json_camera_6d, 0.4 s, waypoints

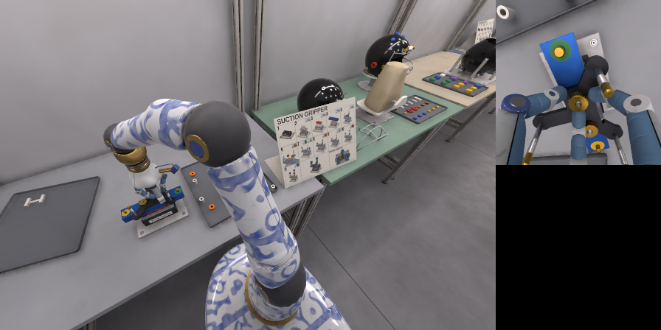R -312 104 640, 0 68 73, -31 70 -65, 27, tips 0 -24 147, 20 11 146, -15 9 147. Base. Head -30 47. Camera 657, 0 -68 -73
{"arm": {"position": [-0.312, 0.104, 0.640], "rotation": [0.951, 0.229, -0.209, -0.309, 0.695, -0.649], "gripper": 0.027, "thumb": [0.000, -0.024, 0.147], "index": [0.020, 0.011, 0.146], "middle": [-0.015, 0.009, 0.147]}, "base": [0.000, 0.000, 0.000], "head": [-0.524, 0.819]}

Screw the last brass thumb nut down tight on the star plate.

{"arm": {"position": [-0.311, 0.105, 0.641], "rotation": [0.361, 0.681, -0.637, -0.933, 0.260, -0.250], "gripper": 0.022, "thumb": [0.000, -0.023, 0.146], "index": [0.020, 0.011, 0.146], "middle": [-0.009, 0.005, 0.147]}, "base": [0.000, 0.000, 0.000], "head": [-0.524, 0.819]}
